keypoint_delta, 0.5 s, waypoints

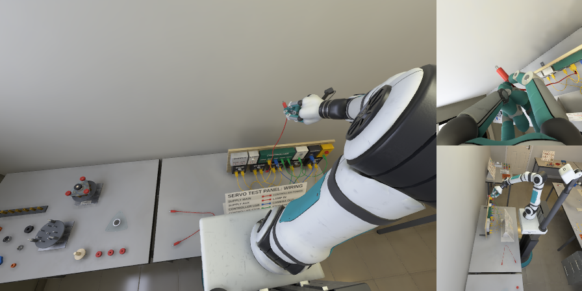R 280 476 533, -47 60 65, -19 65 -74, 16, tips 0 32 87, 11 -3 145, -8 -8 125, -5 -1 140, 18 4 102. Base. Camera 1875, 0 80 60, 100 0 0

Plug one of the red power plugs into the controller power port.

R454496493488490500488505484t500496513i482506487m495490484r517492486l501503491 B500500500
